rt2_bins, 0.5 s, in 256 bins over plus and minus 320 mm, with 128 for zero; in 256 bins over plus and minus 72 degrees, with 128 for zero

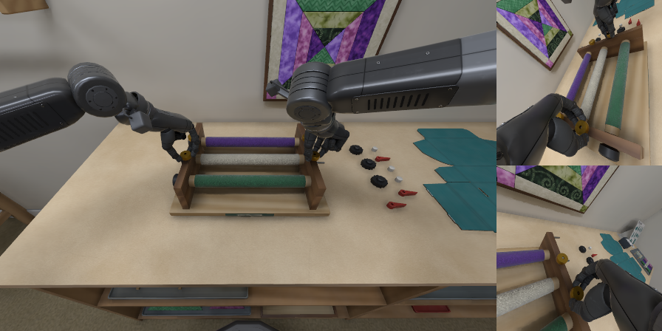R 526 -173 134, -1 0 -100, 62 -79 0, 20, tips 16 29 124, 24 63 125, 6 65 125, -10 41 58, -22 41 53. L 527 167 133, -1 0 -100, -70 71 1, 20, tips 15 -29 124, 25 -64 125, 5 -63 125, -10 -41 58, -21 -40 52. Base. Head 0 36. Camera 155 2 460, 71 0 -71, 0 -100 0

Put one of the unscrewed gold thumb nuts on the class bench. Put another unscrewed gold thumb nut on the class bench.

0 128 128 129 129 128 217 242 128 128 128 128 128 128 128 128 128 128 128 127 128 128 127 128 128 129 128 128 217 242 128 128 128 128 128 128 128 128 128 128 128 128 128 128 128 128 128 128 128 128
